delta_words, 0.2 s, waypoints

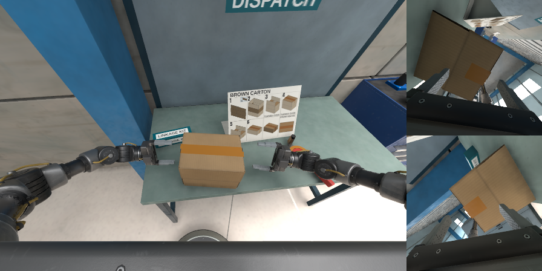R 243 577 343, -99 4 15, -2 91 -41, 110. L -149 587 365, 100 3 4, 2 -97 25, 110. Base. Head 0 52. Camera 1588, 0 78 62, 100 0 0

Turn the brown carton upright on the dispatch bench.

R left 6 down 5 tipnear 9 tipleft 1 L right 3 down 4 tipnear 11 ccw 1 tipleft 1 B500500500
